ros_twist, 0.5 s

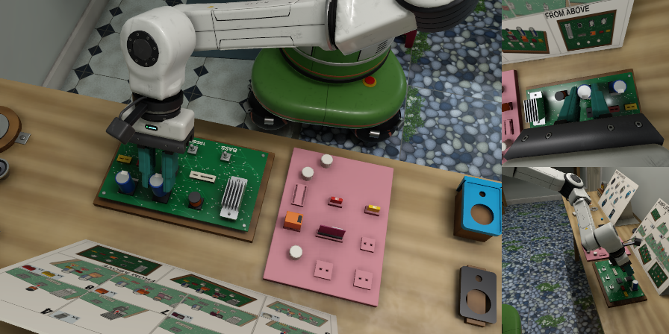R 821 -300 860, 47 -4 -88, -9 -100 0, 24. Camera 1109 -104 1499, -46 -8 -89, -15 99 -1

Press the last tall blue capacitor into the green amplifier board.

twist: {linear: {x: -0.002, y: -0.004, z: -0.011}, angular: {x: 0.00, y: 0.00, z: 0.00}}
gripper: {position: 0.000}
